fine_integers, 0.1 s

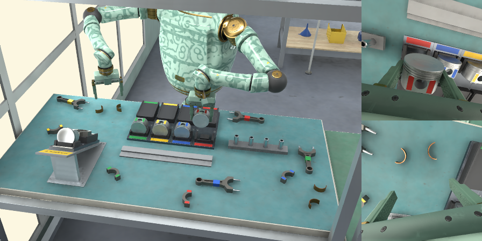R 439 -197 130, -1 0 -100, -80 60 1, 110. L 320 262 134, 0 0 -100, 50 -87 0, 71. Base. Camera 1541 1127 1152, -64 -51 -57, -63 78 1
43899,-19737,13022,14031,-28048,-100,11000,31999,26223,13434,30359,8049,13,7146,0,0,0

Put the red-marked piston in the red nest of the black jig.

43935,-19752,12998,14028,-28046,-90,11000,30428,26907,10795,30394,7917,6,5545,1,-1,0
